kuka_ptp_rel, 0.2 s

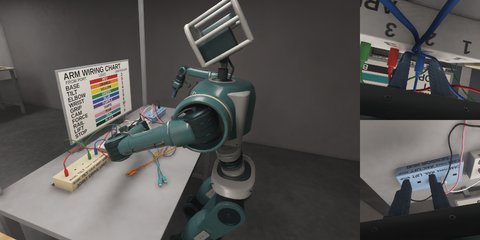R joints 63 88 -57 84 90 -76 -4, 446 -581 193, 35 0 -94, 0 100 0, 30. L joints 66 8 -94 84 6 -76 93, 584 -34 69, 86 1 -51, -1 100 0, 29. Torso joints 404. Base. Camera -63 753 598, 30 -87 -39, -94 -33 3

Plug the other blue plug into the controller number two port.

L: PTP_REL {A1 -0.08, A2 0.34, A3 0.25, A4 0.87, A5 0.56, A6 -0.40, A7 -0.21}
L: GRIP(29.7)
